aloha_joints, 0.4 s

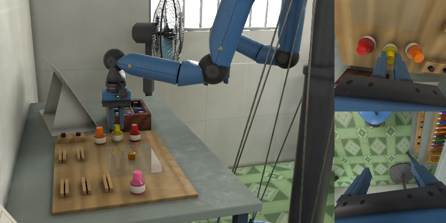R joints 0 -6 117 0 -111 33, 390 -216 120, 0 0 -100, 54 84 0, 94. L joints 25 8 91 0 -99 -68, 450 391 68, 0 0 -100, 68 74 0, 20. Torso joints 765. Base. Camera -396 1317 496, 54 -79 -29, -82 -57 1
[0.444, 0.146, 1.590, 0.002, -1.735, -1.186, 0.22, 0.002, -0.102, 2.039, 0.001, -1.934, 0.569, 1.00, 0.765, 0.000, 0.000, 0.000]

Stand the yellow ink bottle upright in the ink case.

[0.445, 0.150, 1.632, 0.002, -1.780, -1.187, 0.00, 0.003, -0.102, 2.039, 0.001, -1.934, 0.569, 1.00, 0.765, 0.000, 0.000, 0.000]
